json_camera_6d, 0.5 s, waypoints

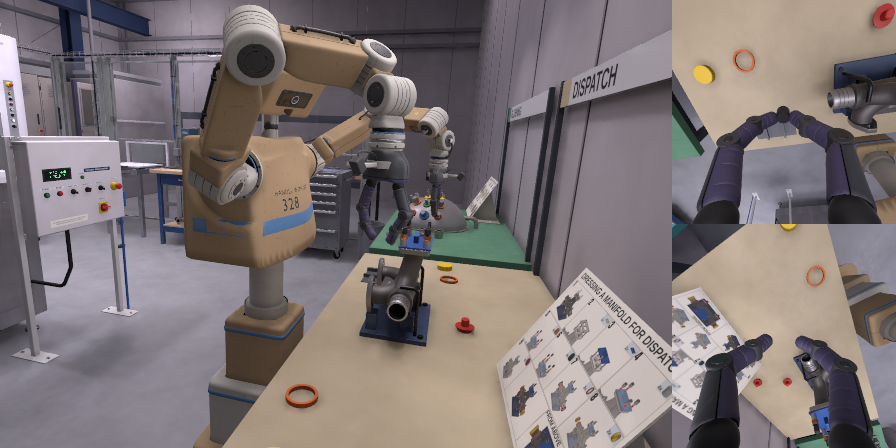R 81 17 721, -4 98 22, -70 -18 69, 26, tips 0 -22 146, 0 21 147. L 333 -43 1366, -3 98 22, -38 19 -90, 11, tips 0 13 146, 0 -14 146. Base. Camera 523, 4 -98 -22
{"right": {"position": [0.081, 0.017, 0.721], "rotation": [-0.713, 0.127, -0.689, -0.700, -0.179, 0.691], "gripper": 0.026, "thumb": [0.000, -0.022, 0.146], "index": [0.000, 0.021, 0.147]}, "left": {"position": [0.333, -0.043, 1.366], "rotation": [0.923, 0.114, -0.367, -0.383, 0.190, -0.904], "gripper": 0.011, "thumb": [0.000, 0.013, 0.146], "index": [0.000, -0.014, 0.146]}, "base": [0.000, 0.000, 0.000]}

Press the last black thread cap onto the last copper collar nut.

{"right": {"position": [0.080, 0.018, 0.720], "rotation": [-0.713, 0.127, -0.689, -0.700, -0.180, 0.691], "gripper": 0.027, "thumb": [0.000, -0.022, 0.146], "index": [0.000, 0.022, 0.146]}, "left": {"position": [0.288, -0.066, 1.176], "rotation": [0.744, 0.172, -0.646, -0.668, 0.142, -0.731], "gripper": 0.000, "thumb": [0.000, 0.004, 0.142], "index": [0.000, -0.001, 0.140]}, "base": [0.000, 0.000, 0.000]}
